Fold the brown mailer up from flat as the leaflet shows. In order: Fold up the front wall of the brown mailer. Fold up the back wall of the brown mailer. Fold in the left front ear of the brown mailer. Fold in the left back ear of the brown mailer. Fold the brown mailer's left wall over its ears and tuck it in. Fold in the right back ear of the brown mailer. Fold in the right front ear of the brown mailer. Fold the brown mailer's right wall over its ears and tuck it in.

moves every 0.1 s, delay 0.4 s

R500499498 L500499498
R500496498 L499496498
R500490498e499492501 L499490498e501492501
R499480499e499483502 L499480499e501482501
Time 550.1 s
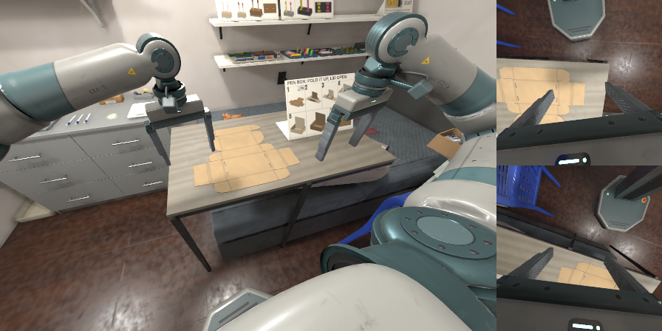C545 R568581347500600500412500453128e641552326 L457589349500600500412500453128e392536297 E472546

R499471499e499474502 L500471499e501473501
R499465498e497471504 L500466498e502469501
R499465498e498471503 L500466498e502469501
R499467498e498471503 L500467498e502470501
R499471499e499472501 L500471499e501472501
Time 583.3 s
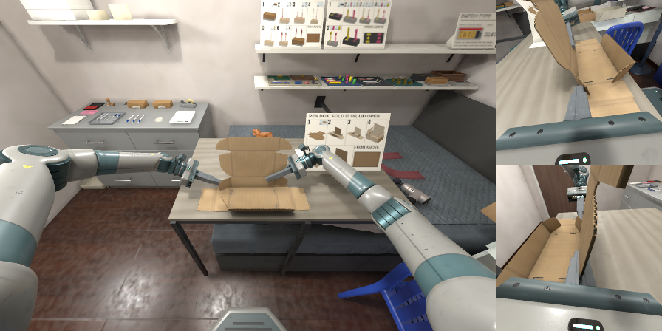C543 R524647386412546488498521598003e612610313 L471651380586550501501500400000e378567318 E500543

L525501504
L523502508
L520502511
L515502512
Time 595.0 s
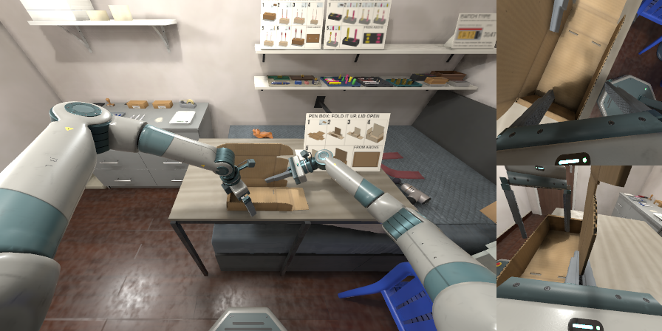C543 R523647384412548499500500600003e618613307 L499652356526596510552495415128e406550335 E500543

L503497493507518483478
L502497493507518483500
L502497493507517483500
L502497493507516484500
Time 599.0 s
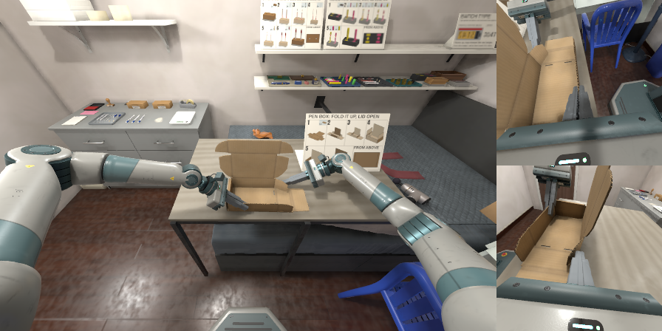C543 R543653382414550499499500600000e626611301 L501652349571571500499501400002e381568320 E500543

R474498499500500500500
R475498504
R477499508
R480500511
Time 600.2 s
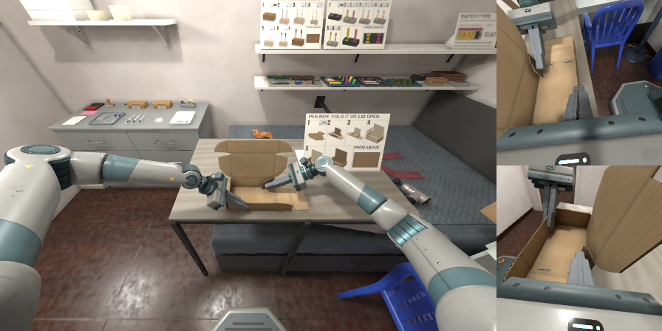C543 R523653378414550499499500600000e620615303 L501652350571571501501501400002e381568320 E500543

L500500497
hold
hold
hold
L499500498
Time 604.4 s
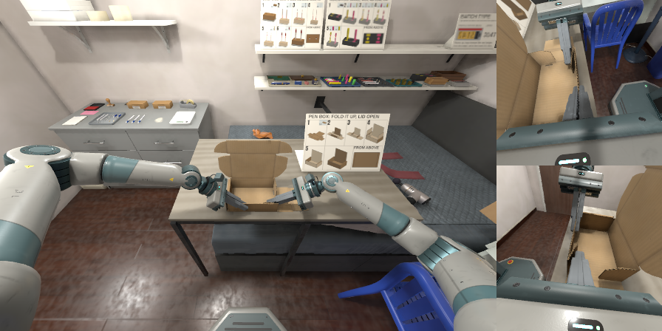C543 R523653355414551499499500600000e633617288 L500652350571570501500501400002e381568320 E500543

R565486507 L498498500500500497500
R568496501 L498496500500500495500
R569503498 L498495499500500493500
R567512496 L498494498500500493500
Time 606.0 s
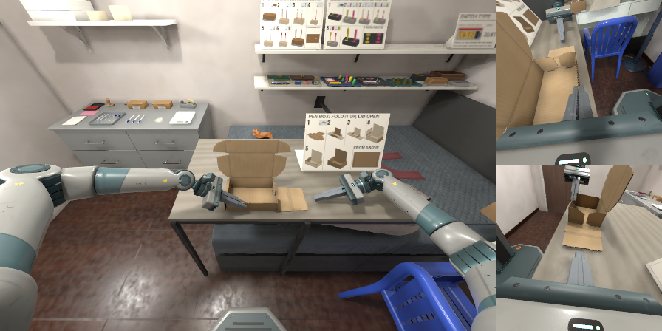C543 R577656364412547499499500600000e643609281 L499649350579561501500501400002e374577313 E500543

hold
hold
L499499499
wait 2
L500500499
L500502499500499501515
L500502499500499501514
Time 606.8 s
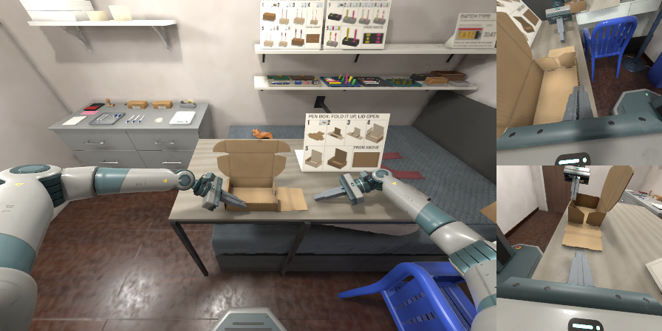C543 R577656365412547499499500600000e643609281 L499649350579561501500501400002e374577313 E500543

hold
hold
hold
L499501499500501503500e507490509
Re501499503 L499503499500501507500e510481514
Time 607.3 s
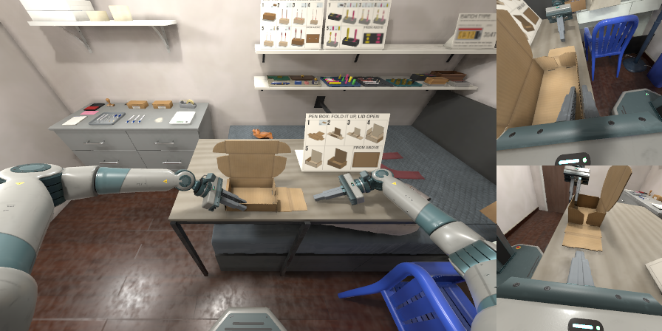C543 R577656365412547499499500600000e643609281 L499650350579562501501501400016e375577314 E500543

L499504499500500510500
L498504499500500511500
L497503499
hold
L498500499
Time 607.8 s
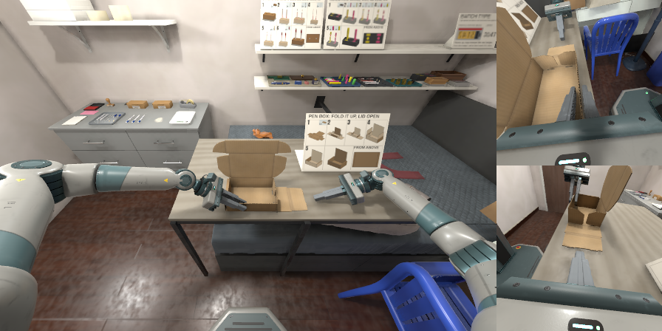C543 R577656365412547499499500600000e644608281 L499650350577564501500501400016e376574316 E500543

L499499499501500501484
hold
hold
L500500498500500500500
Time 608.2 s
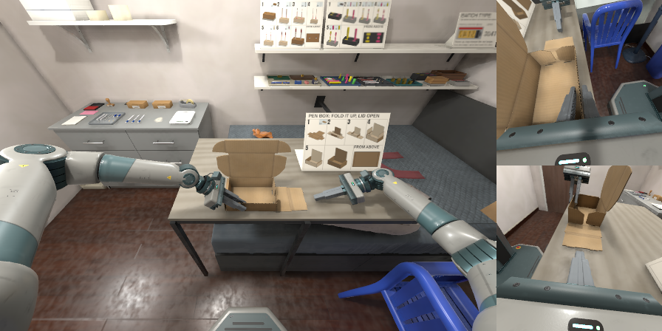C543 R577656365412547499499500600000e644607281 L498651350571571501500501400016e379567320 E500543

hold
L499498498499500498500
L498497498499500496500
L498495499499500494500
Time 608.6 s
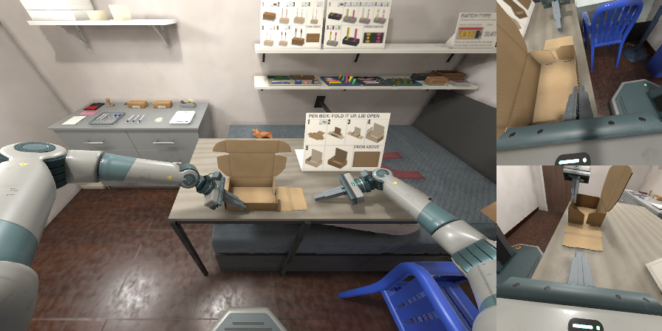C543 R577656365412547499499500600000e644607281 L498651350570571501500501400002e380566320 E500543

L497495499500500493500
L497494499500499493500
L497495499500499493500
L497494499500500494500
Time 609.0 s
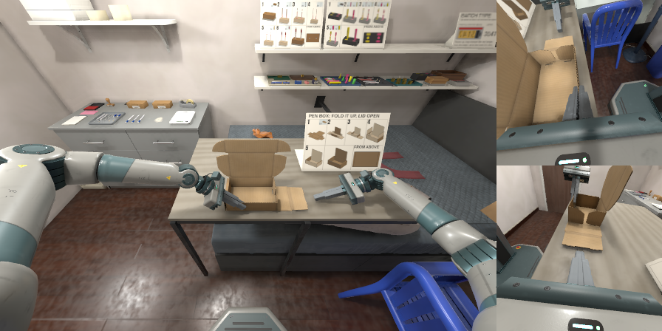C543 R577656365412547499499500600000e644607281 L498650350572570501500501400002e379567319 E500543

L497495499500500494500
hold
hold
L499498499
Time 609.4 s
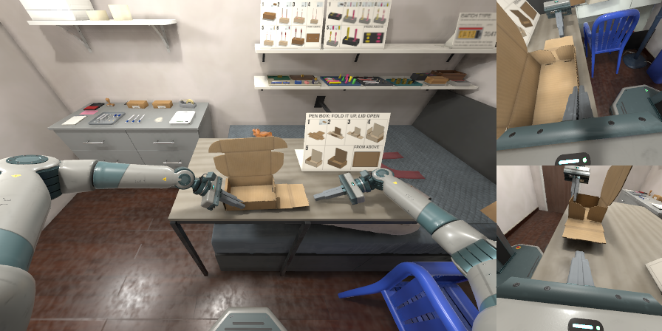C543 R577656365412547499499500600000e644607281 L497649350577564501501501400002e375572315 E500543

hold
hold
R475498499
R453498499
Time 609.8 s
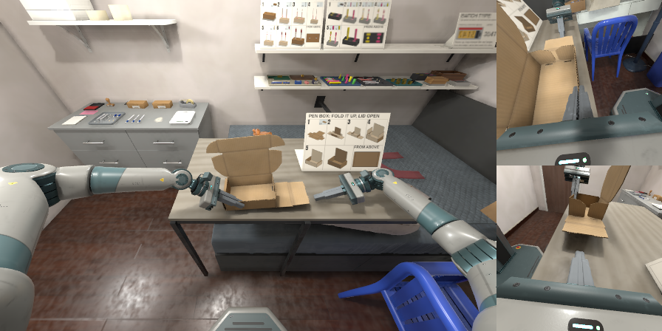C543 R577655365412547499499500600000e644607282 L497648350579561501500501400002e373576312 E500543

R439498499 L500499499500500499500
R445496499
R462484499
R478470499501500500500 L500499499500500500500
R488465499503499499500 L500500499500500501500
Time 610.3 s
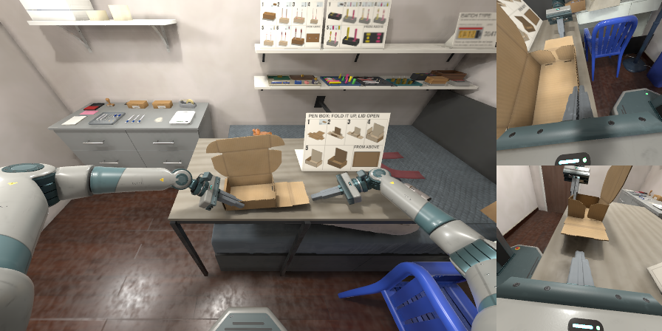C543 R571655365412547499499500600000e643608282 L497648350579561501501501400002e373576312 E500543

R489467499506497497500 L501501498500500503500
R484473498510496493500 L502503498500500505500
R480476499513496490500 L502504499500500506500
R478480498515496487500 L503505499500500507500
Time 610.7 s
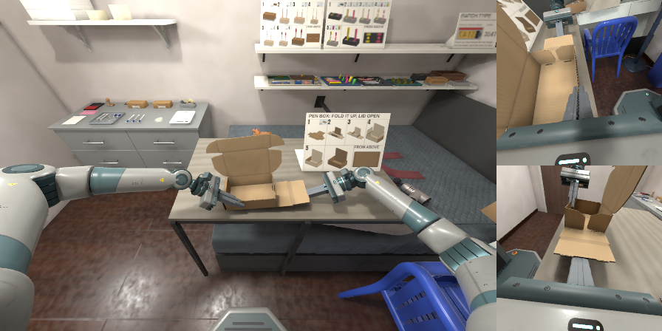C543 R557652365412548499499500600000e641610284 L497648350580560501501501400002e373576312 E500543

R479483498515496484500 L502506499500500508500
R480484499515496482500 L502506499500500507500
R480484500514495480500 L501505499500500506500e513484513
R479483500513495479500 L500505499500500505500e511489510
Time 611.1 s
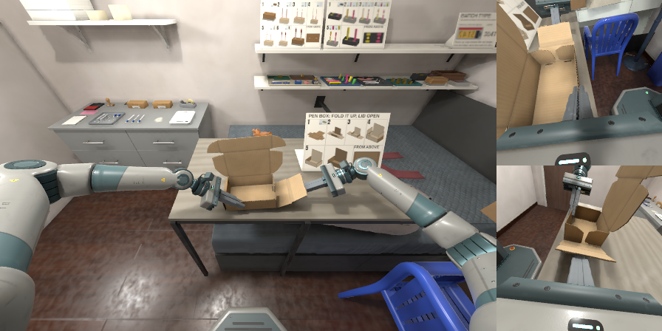C543 R553642365415553501495491599000e643606285 L497649350578563502501501400002e374574314 E500543

R476483500512495479500 L500504499e508494507
R475484500511495478500
R475486500510494478500 L499502499499500501500
R475488500510493478500 L499502499
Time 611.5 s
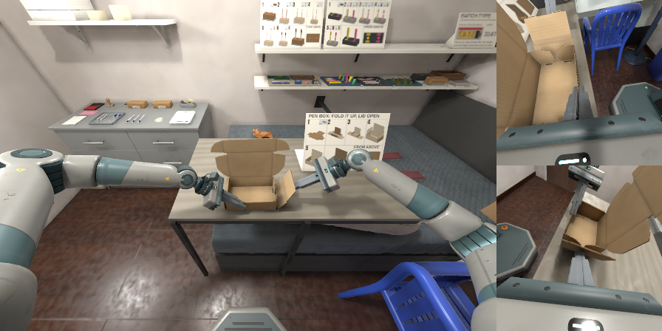C543 R546638364427568507487476596000e643600290 L498650350573569502501502400002e378568318 E500543

R475492500510491479500
R475497499510489480500
R476502499509488481500
R477507499508487481500
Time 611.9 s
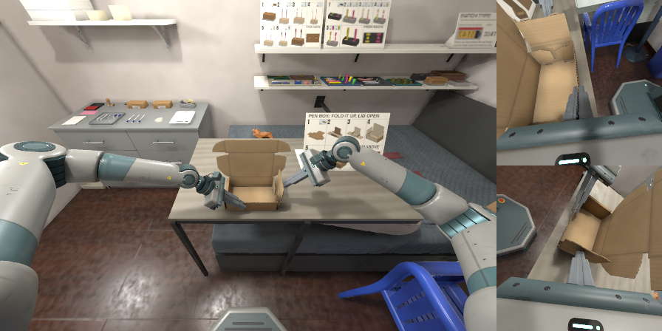C543 R538633365445582513475468591000e638595301 L498651350571571502501502400002e380566320 E500543

R480510499507486481500 L499502498500500500500
R482512498505485481500
R484514498504484481500
R485514497503483481500
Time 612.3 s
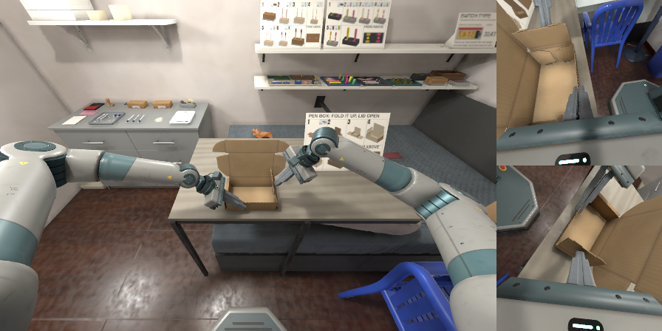C543 R531631365463591518457466584000e627591313 L498651350571571501501501400002e380566320 E500543

R486515498502482482500
R487515498500481484500
R488516499498480486500
R489517499497479488500
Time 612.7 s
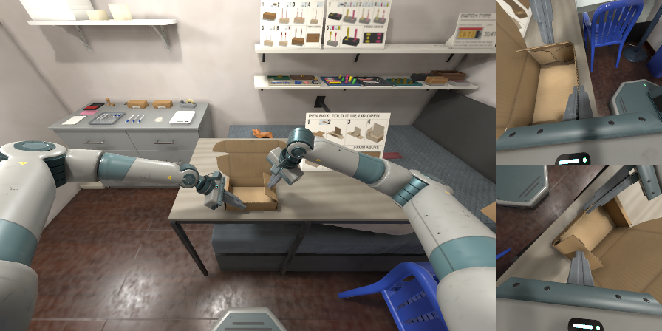C543 R525635365481596521438472573000e616589323 L498651350570571501501501400002e380565320 E500543

R490518499496478490500
R493518499495477492500
R496518499493477492500
R500517499492478491500
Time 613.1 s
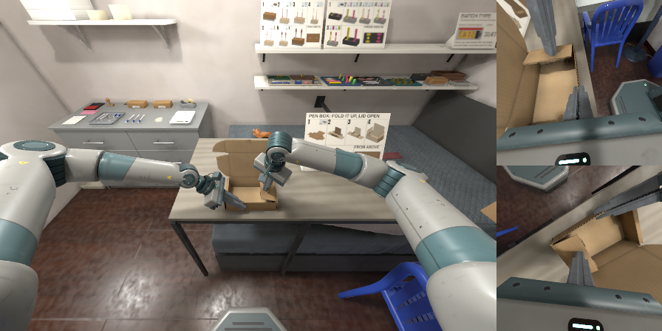C543 R521640364495598520420485558000e605586329 L498651350570571501501501400002e380565320 E500543

R503517500491479491500
R506517500490480490500
R508518500490481490500
R510516499491483489500
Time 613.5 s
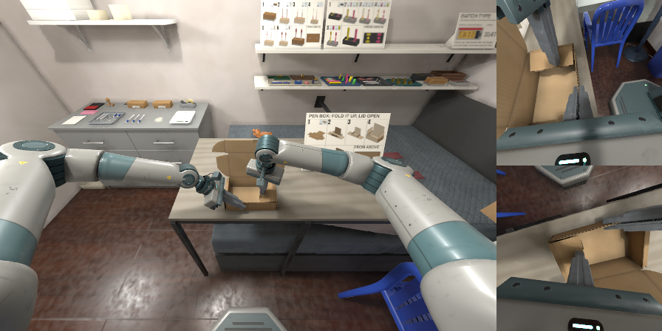C543 R518646364502599514407497536000e598585332 L498651350570571502501501400002e380565320 E500543

R512514499493486490500
R514508499495491492500
R517503499
R517498500
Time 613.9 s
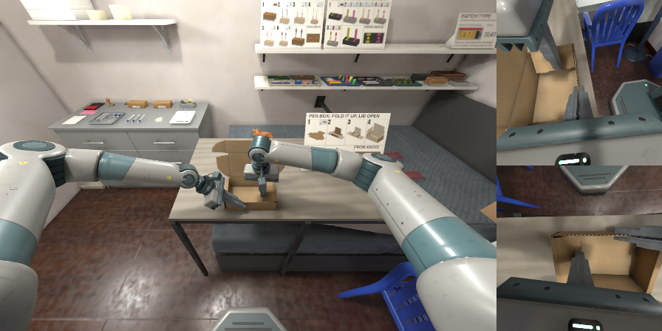C543 R519651364511599505401511513000e592584335 L498651350571571502501502400002e380565320 E500543

R517496500
R516496500
R514496499
R514496499
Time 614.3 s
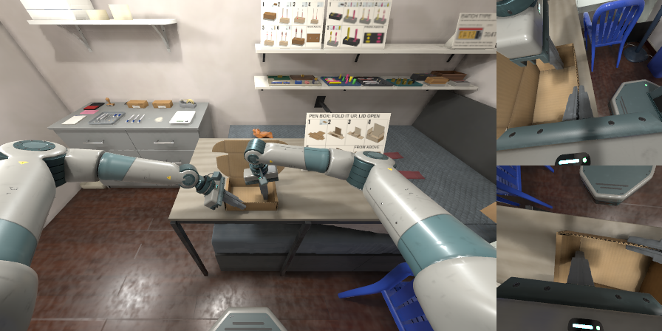C543 R523655364521598500402521499000e589583336 L498651350571571502501502400002e380565320 E500543

R514497500
R511498500
hold
R501497500501500500500
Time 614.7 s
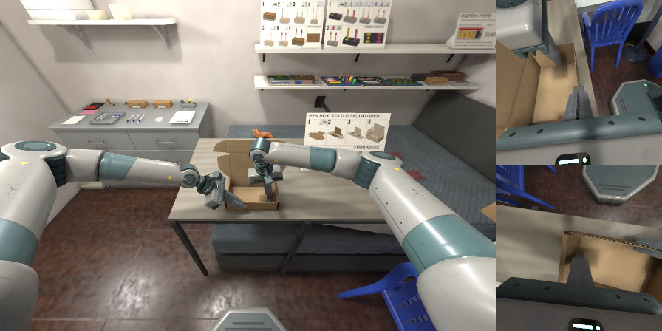C543 R527654364520598500402520499000e593582335 L499651350571571501500502400002e381565320 E500543

R498494500501500502500
R497490500501500506500
R497488500500500511500
R499490499500500514500
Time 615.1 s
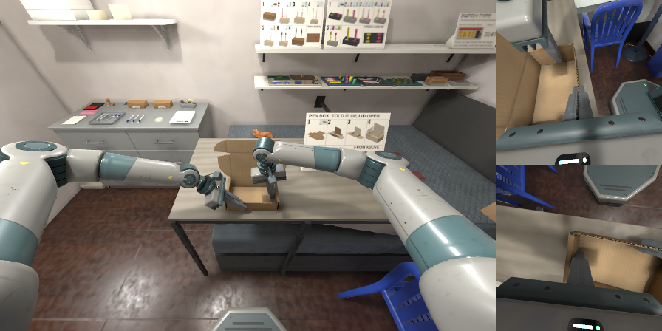C543 R530653364520598500402520499000e595582334 L499651350571571501500502400002e381566320 E500543

R501495499500500515500
R503502499500500511500
R504508499
R503513499
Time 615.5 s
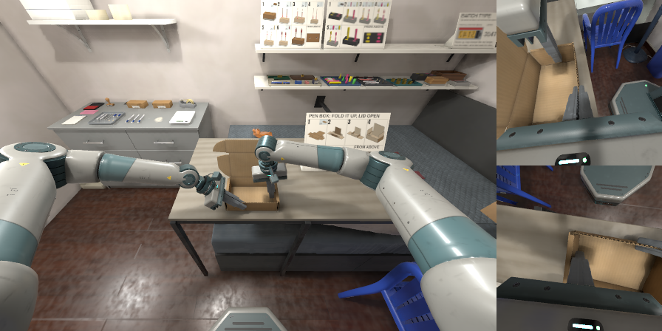C543 R529651364514599501401514499000e598581333 L499651350571570501500502400002e380566320 E500543

R501515500
R501512500
hold
hold
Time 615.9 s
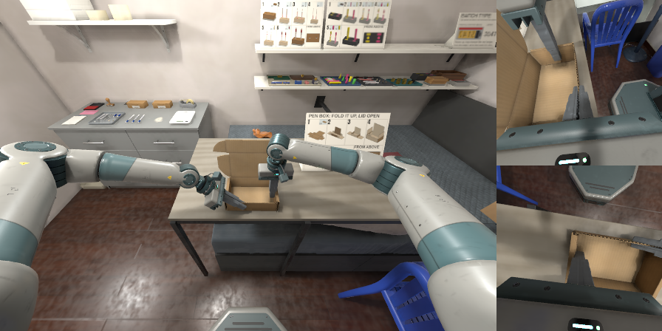C543 R529651364501600500400501498000e606583330 L498651350571571501500502400002e380566320 E500543

hold
R493487497 L499501499
R485468495 L499500499499500501533
R485448492
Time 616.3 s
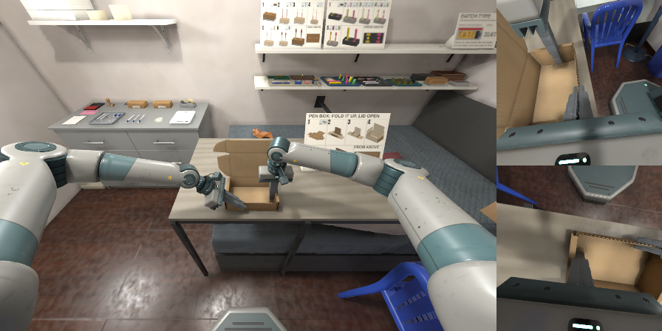C543 R529654364500600500400500498000e606585329 L499651350571570501500502400002e380566320 E500543

R493437491 L499494499
R513439486 L493479498
R530446481500500500540 L485463497
R545456477500501501540 L475454497
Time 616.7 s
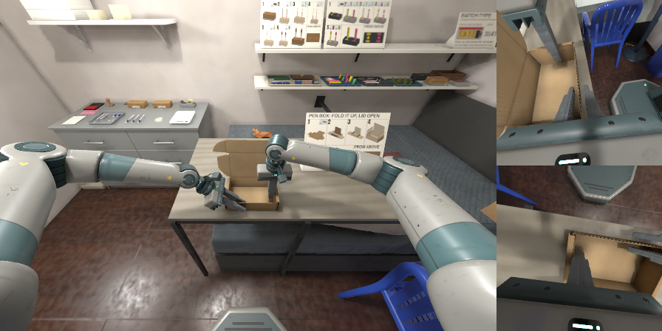C543 R526649363501600500400501499000e605583330 L498651350571571501500501400035e380566320 E500543

R552464474499500500540 L466454495
R554469472499500500540 L459460492500500500500
R554472472 L454465490500500500540e463487464
R555473472 L450471488500500500540e461490459
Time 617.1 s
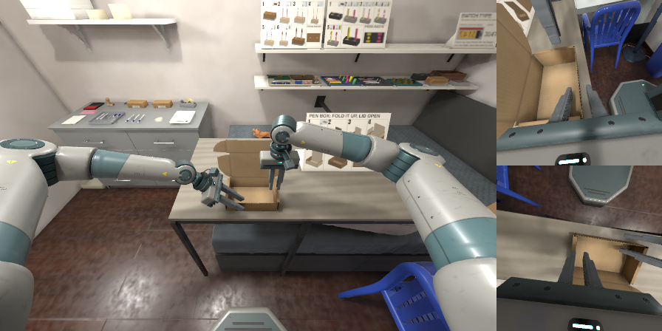C543 R531630359500600501400500499034e608574331 L495645349570571501500501400035e378563318 E500543

R554475473 L448474488500500500530e463491457
R540482480 L447477488e466496456
L447477489e468495456
L446477489e471496455
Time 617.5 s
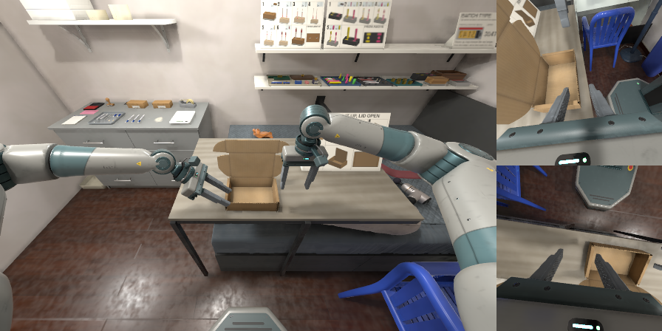C543 R548620351500600501400500499080e624567323 L482632347570571501501501400065e366557308 E500543

L447478489e474497456
L462483491e482498468
R501499499 L479491493e491500483
Le498500497
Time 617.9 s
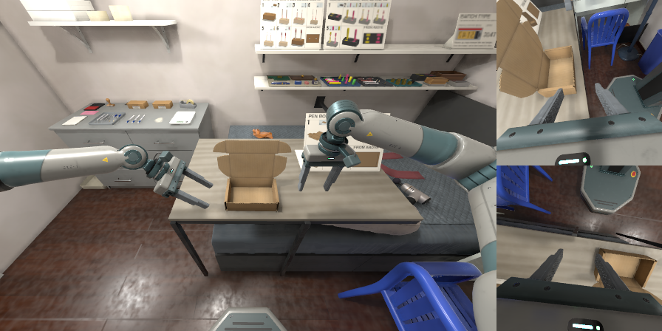C543 R560615346500600501400500499080e636564314 L464624344570571502501501400080e354554294 E500543

hold
hold
hold
hold
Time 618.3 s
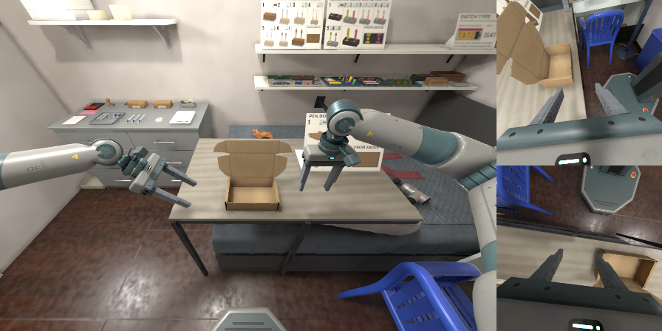C543 R560615346500600500400500499080e637564314 L453619341571571502501501400080e347553281 E500543

hold
R501499498
hold
hold
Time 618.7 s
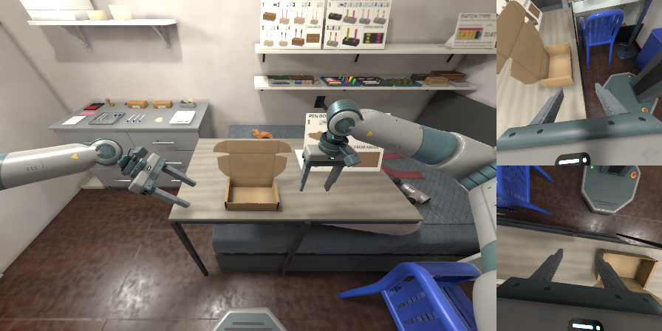C543 R560615346500600500400500499080e637564313 L452619341570571501501501400080e347553281 E500543

hold
hold
hold
hold
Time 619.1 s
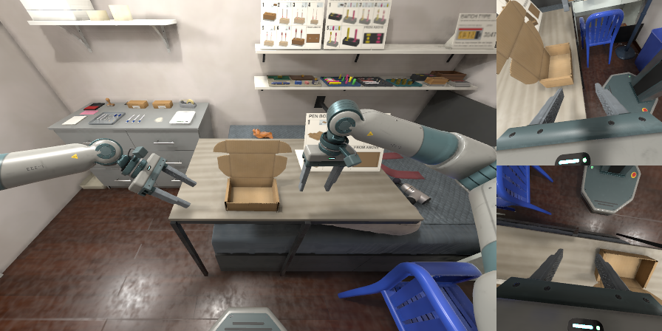C543 R560615345500600500400500499080e637564313 L452619341570571501501501400080e347553281 E500543

hold
hold
hold
hold
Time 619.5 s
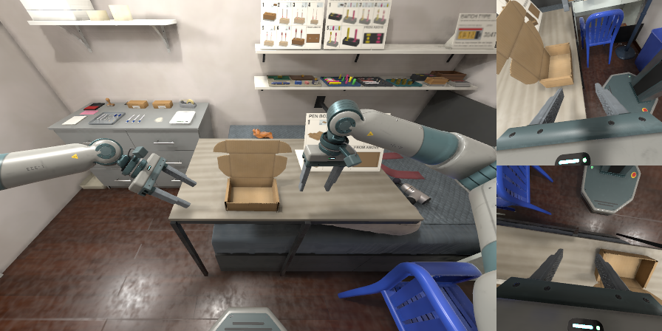C543 R560615345500600500400500499080e637564313 L452619341570571501501501400080e347553281 E500543

done
